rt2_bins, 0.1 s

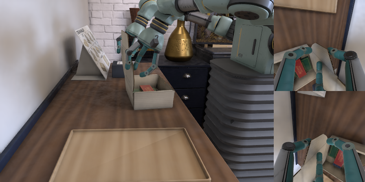R 615 -139 173, 46 11 -88, -86 29 -41, 47, tips 0 -32 147, 27 16 147, -27 16 147. L 585 142 172, 47 -2 -88, 78 47 41, 47, tips 0 32 146, 27 -16 147, -27 -16 146. Base. Camera 641 926 370, -7 -94 -34, -100 7 1

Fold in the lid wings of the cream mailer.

0 125 131 130 143 132 102 171 128 128 128 128 128 128 128 128 128 126 125 129 113 129 155 170 128 128 128 128 128 128 128 128 128 128 128 128
